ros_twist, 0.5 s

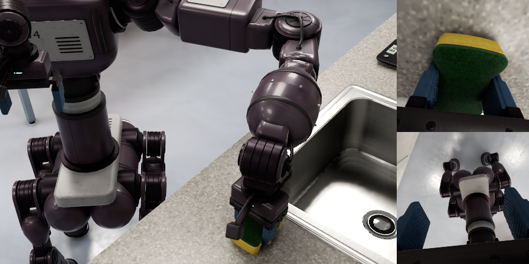R 458 19 1110, 0 0 -100, 0 -100 0, 94. L 653 441 931, 0 0 -100, -71 -71 0, 51. Camera 1215 300 1633, -77 5 -63, 7 100 -1

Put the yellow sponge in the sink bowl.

right_twist: {linear: {x: 0.000, y: 0.000, z: 0.000}, angular: {x: 0.00, y: 0.00, z: 0.00}}
right_gripper: {position: 0.094}
left_twist: {linear: {x: 0.023, y: 0.023, z: 0.002}, angular: {x: 0.00, y: 0.00, z: 0.00}}
left_gripper: {position: 0.049}
